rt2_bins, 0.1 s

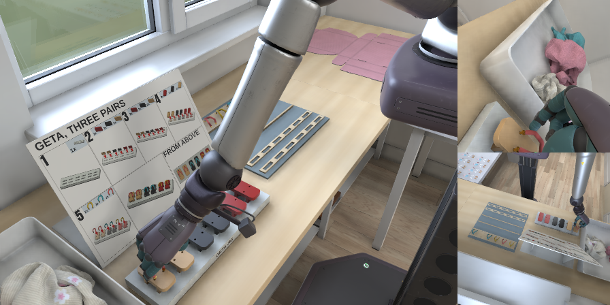R 411 527 72, 37 5 -93, 7 99 8, 17, tips 14 24 125, 15 69 126, 6 44 69, -10 41 61, -21 40 55. Base. Camera 58 839 703, 41 -67 -61, -85 -52 0

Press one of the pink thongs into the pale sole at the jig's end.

0 128 128 127 128 127 127 250 128 128 128 128 128 128 128 128 128 128 128 128 128 128 128 128 128 128
